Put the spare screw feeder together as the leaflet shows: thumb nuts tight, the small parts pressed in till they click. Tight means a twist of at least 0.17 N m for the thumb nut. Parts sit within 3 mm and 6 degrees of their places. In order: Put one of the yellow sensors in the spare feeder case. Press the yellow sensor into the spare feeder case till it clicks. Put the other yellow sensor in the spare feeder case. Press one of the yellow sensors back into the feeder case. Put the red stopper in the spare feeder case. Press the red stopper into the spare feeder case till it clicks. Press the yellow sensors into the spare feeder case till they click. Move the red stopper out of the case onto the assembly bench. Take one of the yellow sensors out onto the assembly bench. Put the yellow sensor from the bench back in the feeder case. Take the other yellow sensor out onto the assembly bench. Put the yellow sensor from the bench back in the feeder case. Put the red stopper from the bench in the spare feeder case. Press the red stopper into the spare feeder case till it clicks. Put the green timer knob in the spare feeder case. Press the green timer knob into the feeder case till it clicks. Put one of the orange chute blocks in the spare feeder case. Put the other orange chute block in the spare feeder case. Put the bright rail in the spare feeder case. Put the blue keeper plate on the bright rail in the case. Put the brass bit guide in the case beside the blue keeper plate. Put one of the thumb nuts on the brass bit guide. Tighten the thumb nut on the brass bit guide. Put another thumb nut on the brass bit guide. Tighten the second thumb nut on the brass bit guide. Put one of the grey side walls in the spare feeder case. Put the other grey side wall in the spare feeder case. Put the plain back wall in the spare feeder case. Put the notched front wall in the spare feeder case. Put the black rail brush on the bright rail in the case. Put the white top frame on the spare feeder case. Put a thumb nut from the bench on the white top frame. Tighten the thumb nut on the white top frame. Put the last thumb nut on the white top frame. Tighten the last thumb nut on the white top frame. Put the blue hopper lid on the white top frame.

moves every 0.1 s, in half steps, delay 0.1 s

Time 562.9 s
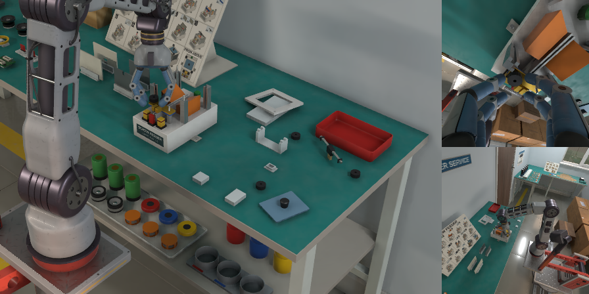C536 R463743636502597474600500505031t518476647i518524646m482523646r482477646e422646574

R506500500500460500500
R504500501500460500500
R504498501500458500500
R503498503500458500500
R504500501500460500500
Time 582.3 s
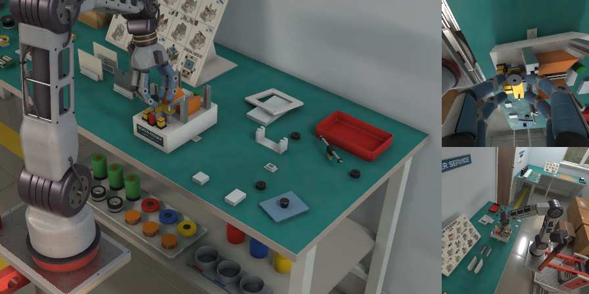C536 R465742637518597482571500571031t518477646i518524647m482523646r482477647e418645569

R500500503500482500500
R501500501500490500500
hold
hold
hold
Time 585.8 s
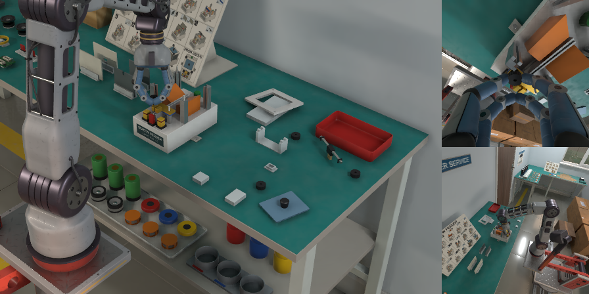C536 R462742636500597474600500498018t518483646i518517646m482505642r482495642e422646575

R497502500500540500500
R496500502500540500500
R496500502500542500500
R496502502500542500500
R496502502500542500500
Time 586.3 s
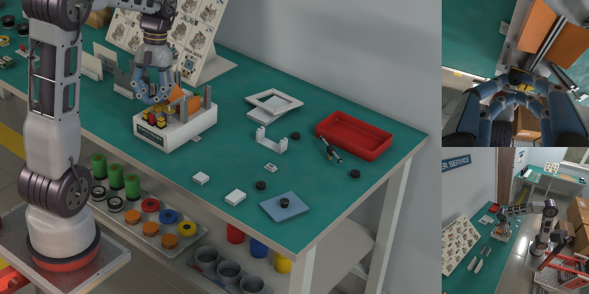C536 R461742636491597476593500463018t518483646i518517646m482505642r482495642e423646575

R496502502500540500500
R496502502500540500500
R496500502500538500500
R499500501500528500500
R499502501500518500500
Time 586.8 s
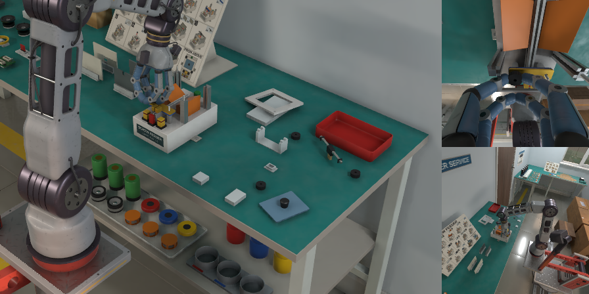C536 R460742637483597480576500434018t518483646i518517646m482505642r482495642e424646575

R500502500
R500500500500504500500
hold
hold
Rt500517493i500476490m500486493r500515493
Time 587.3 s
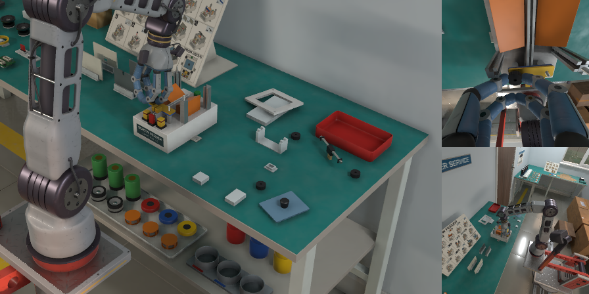C536 R460742637482597482572500430021t518481647i518518647m482507643r482493642e424646575

Rt500506498i500492497m500495498r500505498
Rt500499500i500500501m500501500r500500499
Ri500501500r500500499
Rr500500499
Rt500500499i500500499m500501500r500499500
Rt500498500i500502500m500502500r500498500
Rt500494500i500506500m500509502r500491502
Rt500494500i500506500m500512503r500488503
Rt500497500i500503500m500512503r500488503
Rt500501500m500508502r500492502
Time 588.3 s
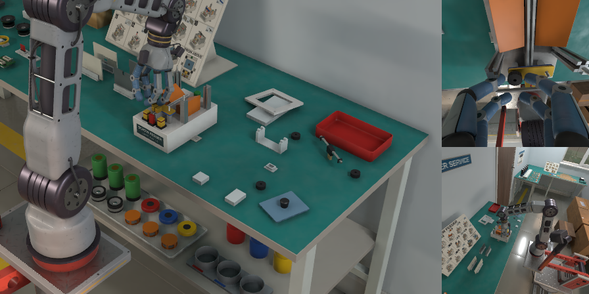C536 R460743637482597481572500430034t518475646i518524646m482518645r482482645e424646575

Ri500499500m500505501
Rm500503501r500497501
hold
hold
Rm500501500
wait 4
R500500500500494500500
R501500499500488500500
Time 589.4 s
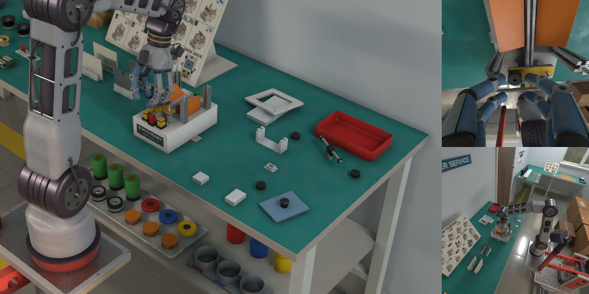C536 R460742637482597481572500430031t518477646i518524646m482523646r482477646e424646575

R501500499500478500500
R503500497500468500500
R504500498500462500500
R504500498499460499500
R504500498499458499500
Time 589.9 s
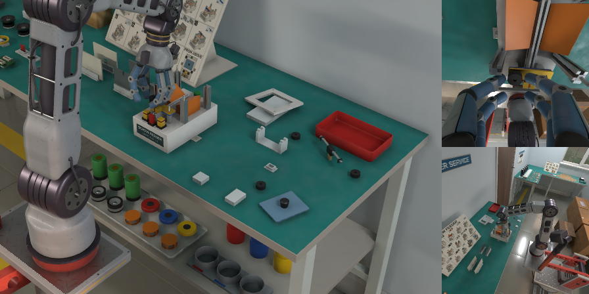C536 R460742637487597478586500450031t518477646i518524646m482524646r482477646e424646575

R504500498500458500500
R504502498500460500500
R503502500500460500500
R503502500500460500500
R506500500500458500500
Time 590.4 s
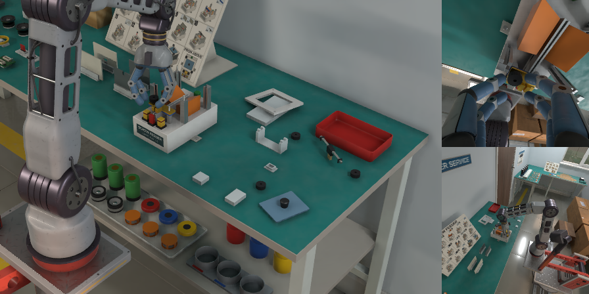C536 R462743636496597474599500483031t518477646i518524646m482524646r482477646e423646575

R506500500500458500500
R506498500500458500500
R503500500500460500500
R504500501500460500500
R504500501500460500500
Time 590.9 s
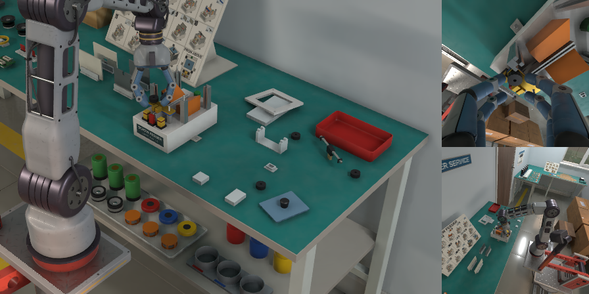C536 R463743636505597475598500519031t518477646i518524646m482524646r482477646e421646574

R504498501500460500500
R504498501500460500500
R504500501500458500500
R504500501500458500500
R503500503500460500500
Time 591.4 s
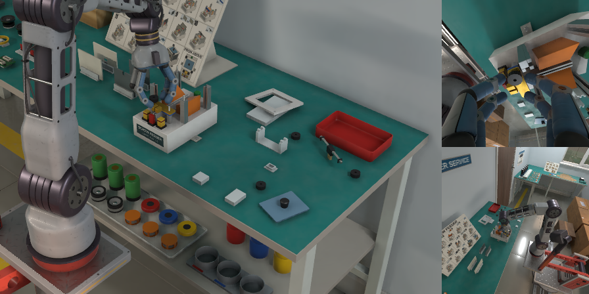C536 R464743636514597478585500552031t518477646i518524646m482524646r482477646e419645571

R504500504500462500500
R503500505500464500500
R503500503500470500500
R501500501500480500500
hold
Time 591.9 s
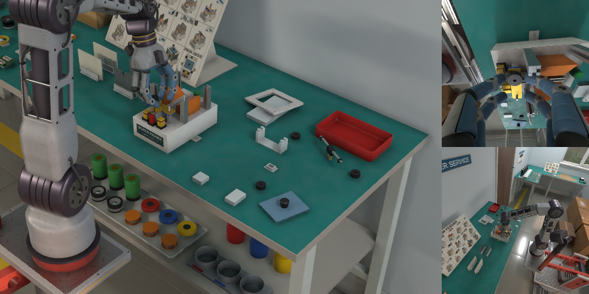C536 R465743637520597483566500575031t518477646i518524646m482524646r482477646e418645568

hold
hold
Rt500503500i500497500m500497500r500503500
Rt500506500i500494500m500493500r500506500
Rt500509500i500491500m500490500r500510500
Rt500504500i500496500m500495500r500505500
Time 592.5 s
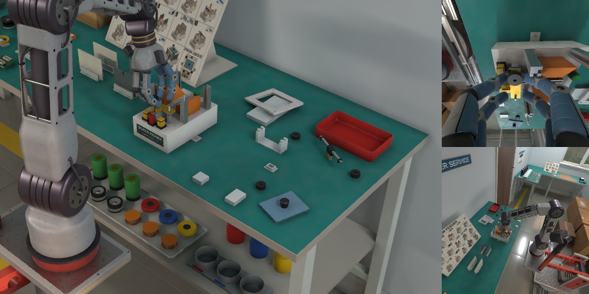C536 R465743637520597483565500576022t518481647i518519646m482518647r482482646e418645568

Rt500499500i500501500m500495500r500505500
Rt500506498i500492498m500494498r500505498
Rt500515494i500480492m500482492r500517492
Rt500523489i500469485m500474485r500526485
R500500500500502500500t500524488i500468483m500477486r500523486
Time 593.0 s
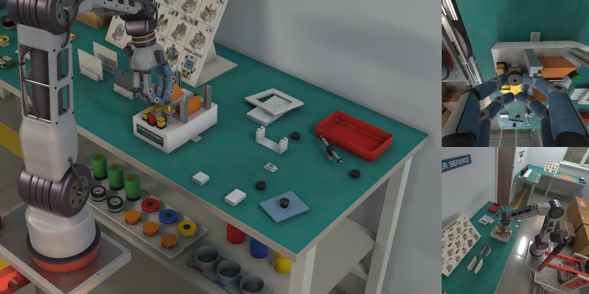C536 R465743637520597483565500576019t518483646i518517646m482505642r482494642e418645568

R500500500500506500500t500524489m500480489r500520489
R499500499500516500500
R499500499501528499500
R497500497501536499500
R497500497500538500500
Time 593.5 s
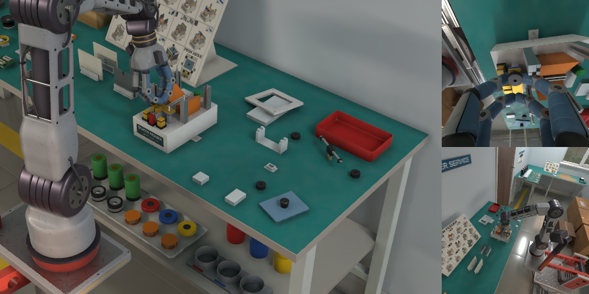C536 R465743637517597480577499564018t518483646i518517646m482505642r482495642e419645570

R497500497500540500500
R497500500500540500500
R497500500500540500500
R497500500500540500500
R497500500500542500500
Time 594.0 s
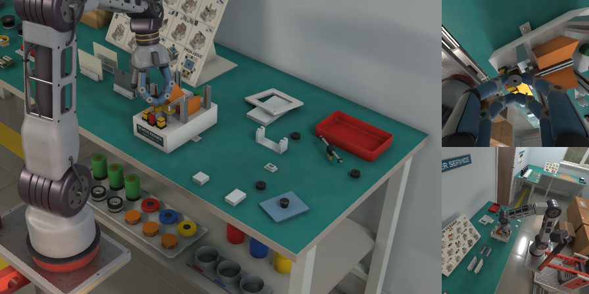C536 R464743636509597476594500535018t518483646i518517646m482505642r482495642e421646573

R497500500500542500500
R497500500500540500500
R497500500501540499500
R497500500501540499500
R496500502500542500500
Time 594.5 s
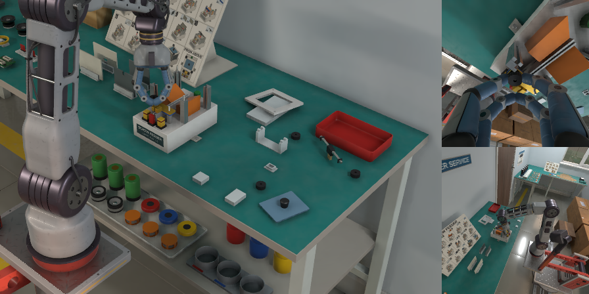C536 R462743636501597474600499501018t518483646i518517646m482505642r482495642e422646575

R496500502500542500500
R496500502500540500500
R496500502501540499500
R496500502500540500500
R497500500501540501500
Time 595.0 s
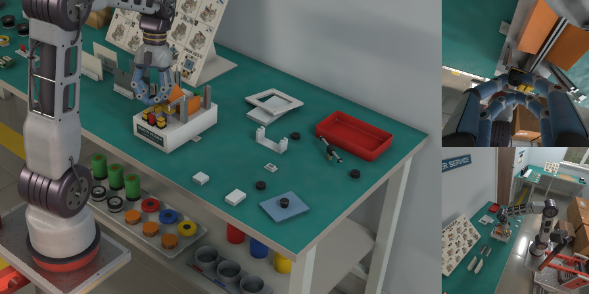C536 R461743636492597475594499466018t518483646i518517646m482505642r482495642e423646576

R499500501501540501500
R496500502500540500500
R497500503499538499500
R497498503500532500500
R499498501500524500500
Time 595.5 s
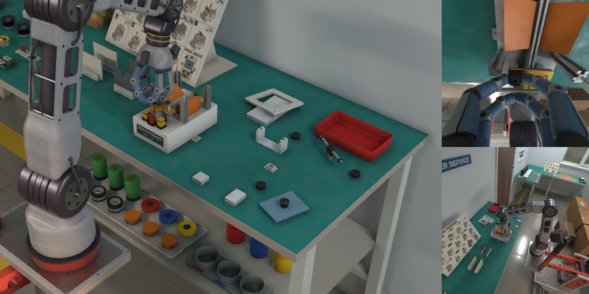C536 R460743637484597479578500438018t518483646i518517646m482505642r482495642e424646575

R497498500500514500500
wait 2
R500500500
hold
Rt500518492i500475489m500485492r500515492
Rt500506498i500491497m500495498r500505498
Rt500499500i500500501m500501500r500500501
Ri500501500r500499500
Rt500499500
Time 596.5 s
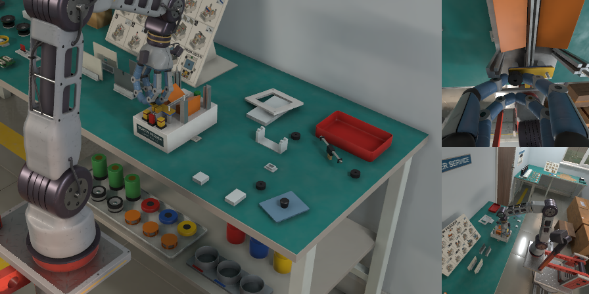C536 R460743637483597480574500433022t518481647i518519647m482507643r482493643e424646575

R500500500i500500499m500500499r500499499
Rt500498500i500502500m500502500r500498500
Rt500494500i500506500m500509502r500491502
Ri500506500m500513503r500488503
Rt500497500i500503500m500512503r500488503
Rt500501500i500499500m500509502r500492502
Rt500501500i500499500r500495501
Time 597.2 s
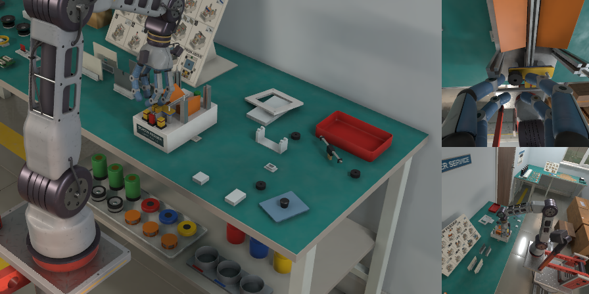C536 R460743637483597480574500433034t518475647i518525647m482519646r482480646e424646575

Ri500499500
hold
hold
R501500499500496500500m500501500
R501500499500490500500
R501500499500478500500
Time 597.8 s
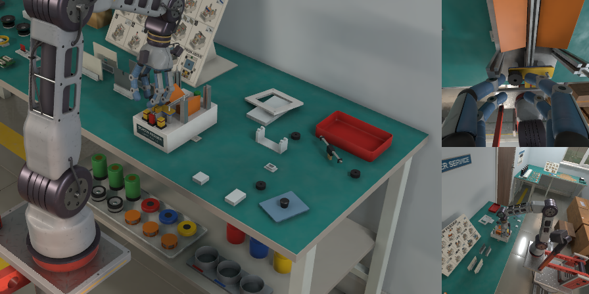C536 R460743637483597480576500434031t518476647i518524647m482523646r482477646e424646575

R501500499500468500500
R504500498500462500500
R504500498500460500500
R504500498500460500500
R504500498500460500500
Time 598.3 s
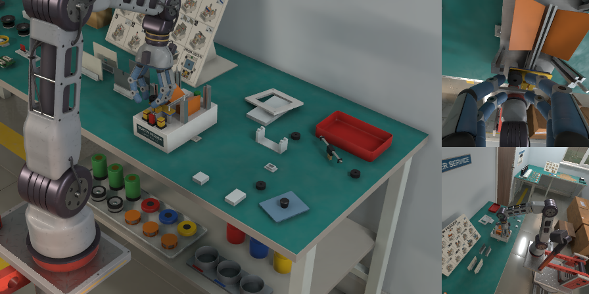C536 R461743636490597476591500459031t518476647i518524647m482523646r482477646e423646575

R504500498500460500500
R503498500500460500500
R504498501500460500500
R506500500500460500500
R506500500500460500500
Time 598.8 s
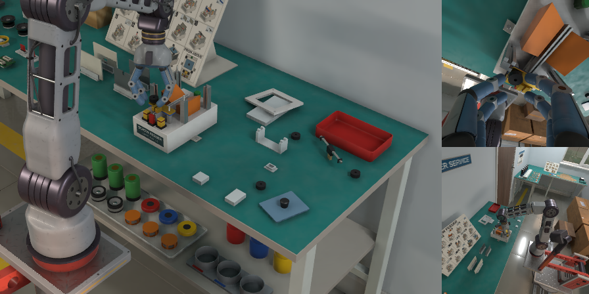C536 R462742636498597474600500492031t518476647i518524647m482523646r482477646e422646575

R504500501500460500500
R504500501500460500500
R504500501500460500500
R504500501500460500500
R504500501500460500500
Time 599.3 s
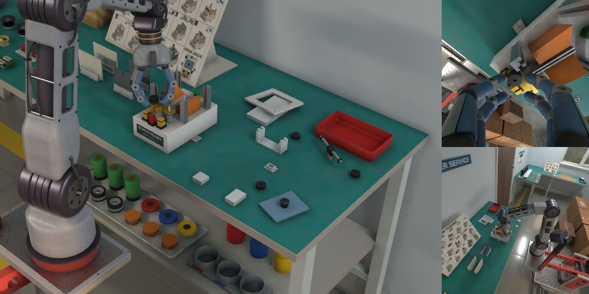C536 R463742636507597475596500527031t518476647i518524647m482523646r482477646e421646573

R504500501500460500500
R506500502501460499500
R506500502500460500500
R503500503500460500500
R503502503500462500500
